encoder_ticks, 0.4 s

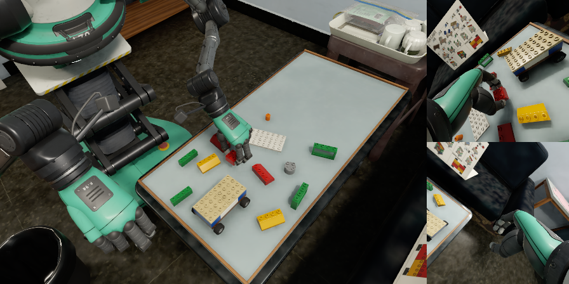R joints 50 28 -24 122 26 -96 26, 575 -142 258, 0 0 -100, 98 17 0, 29, tips 15 25 124, 24 69 125, 6 69 125, -10 40 66, -22 39 60. L joints 16 44 -33 127 -1 -71 58, 462 181 60, 0 0 -100, -99 -12 0, 25, tips 15 -27 124, 24 -67 126, 7 -67 125, -10 -40 58, -21 -40 52. Torso joints 58. Camera 837 -145 699, -54 38 -76, 65 76 -8
2620,2368,1777,3434,2340,958,2349,29,15,25,124,24,69,125,6,69,125,-10,40,66,-22,39,60,2233,2546,1677,3489,2042,1243,2711,25,15,-27,124,24,-67,126,7,-67,125,-10,-40,58,-21,-40,52,58

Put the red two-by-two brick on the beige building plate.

2620,2368,1777,3434,2340,959,2349,29,15,24,124,24,69,125,6,69,126,-10,40,66,-21,39,60,2319,2488,1664,3516,2069,1129,2667,11,20,-64,109,21,-46,119,6,-48,117,-10,-41,57,-21,-41,51,59
